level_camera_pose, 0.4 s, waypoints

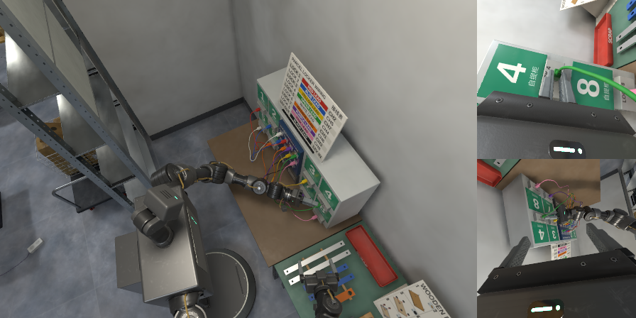R 180 1243 222, -3 57 82, -100 0 -4, 110. L 237 1401 525, 92 -1 -39, 0 100 0, 12. Base. Camera 1643, -9 86 49, 100 10 0
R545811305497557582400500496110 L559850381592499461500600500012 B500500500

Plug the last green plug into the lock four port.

L561850382592499461500600500000
